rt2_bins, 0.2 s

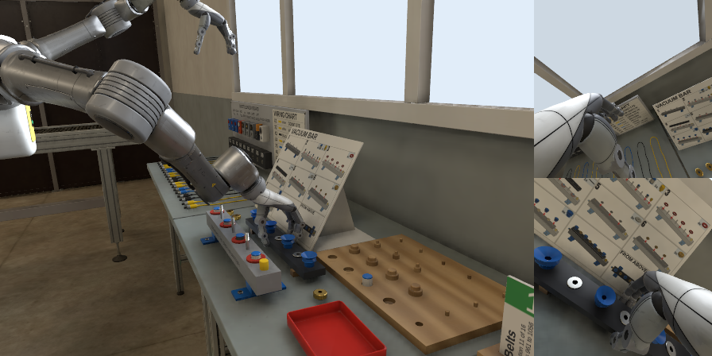R 613 -436 15, 0 0 -100, 98 -20 0, 50, tips 13 17 134, 24 83 135, 7 84 136, -11 84 131. L 674 -29 506, 0 0 -100, -100 0 0, 104, tips 9 10 133, 25 -112 135, 6 -113 135, -11 -113 131. Camera 85 -1242 415, 51 82 -24, 84 -54 -5

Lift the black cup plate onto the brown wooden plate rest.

0 128 128 128 128 128 128 116 127 123 128 128 132 128 128 134 128 128 132 128 128 128 128 128 128 128 0 128 128 128 128 128 128 128 128 128 128 128 128
